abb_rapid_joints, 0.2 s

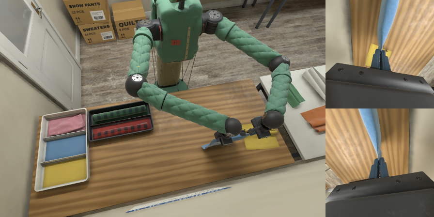R joints 105 17 -102 77 -76 86 -31, 899 34 317, 1 0 -100, 100 -3 1, 4. L joints 87 39 -74 84 85 -103 -47, 903 242 316, 1 0 -100, -100 3 -1, 4. Torso joints 683. Base. Camera 1083 -339 1272, -42 9 -90, 21 98 1
T_ROB_R: MoveAbsJ [104.6,17.3,-101.7,76.6,-75.7,85.8,-30.7], vmax, fine, tool0;
T_ROB_R: g_MoveTo 4.0;
T_ROB_L: MoveAbsJ [86.7,38.7,-73.5,84.1,84.9,-103.5,-47.4], vmax, fine, tool0;
T_ROB_L: g_MoveTo 3.8;
Set_torso [683.0];
Set_base [0.0,0.0,0.0];

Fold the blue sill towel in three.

T_ROB_R: MoveAbsJ [105.2,17.2,-99.3,74.8,-75.7,88.8,-33.4], vmax, fine, tool0;
T_ROB_R: g_MoveTo 4.3;
T_ROB_L: MoveAbsJ [89.1,38.0,-73.8,82.9,86.5,-104.9,-45.9], vmax, fine, tool0;
T_ROB_L: g_MoveTo 4.2;
Set_torso [687.1];
Set_base [0.1,0.0,0.0];
